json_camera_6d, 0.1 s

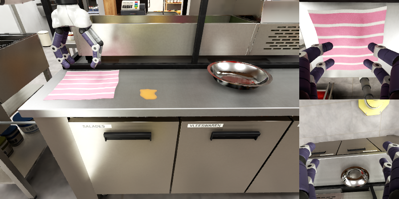R 473 -142 283, 0 82 57, -100 -4 6, 202, tips 29 -117 235, 29 116 235, -29 116 235, -29 -116 235. L -324 -183 771, 1 83 55, 100 -1 -1, 106, tips 29 70 235, 29 -62 234, -29 -62 234, -29 62 234. Camera 1302, 0 -82 -57
{"right": {"position": [0.473, -0.142, 0.283], "rotation": [-0.071, 0.567, -0.821, -0.997, -0.040, 0.059], "gripper": 0.202, "thumb": [0.029, -0.117, 0.235], "index": [0.029, 0.116, 0.235], "middle": [-0.029, 0.116, 0.235], "ring": [-0.029, -0.116, 0.235]}, "left": {"position": [-0.324, -0.183, 0.771], "rotation": [0.001, -0.552, 0.834, 1.000, -0.006, -0.006], "gripper": 0.106, "thumb": [0.029, 0.070, 0.235], "index": [0.029, -0.062, 0.234], "middle": [-0.029, -0.062, 0.234], "ring": [-0.029, 0.062, 0.234]}}

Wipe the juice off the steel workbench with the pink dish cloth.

{"right": {"position": [0.472, -0.142, 0.283], "rotation": [-0.071, 0.566, -0.821, -0.997, -0.040, 0.059], "gripper": 0.202, "thumb": [0.029, -0.117, 0.235], "index": [0.029, 0.116, 0.235], "middle": [-0.029, 0.116, 0.235], "ring": [-0.029, -0.116, 0.235]}, "left": {"position": [-0.330, -0.156, 0.802], "rotation": [0.000, -0.571, 0.821, 1.000, -0.001, -0.001], "gripper": 0.106, "thumb": [0.029, 0.067, 0.234], "index": [0.029, -0.061, 0.234], "middle": [-0.029, -0.061, 0.234], "ring": [-0.029, 0.061, 0.234]}}
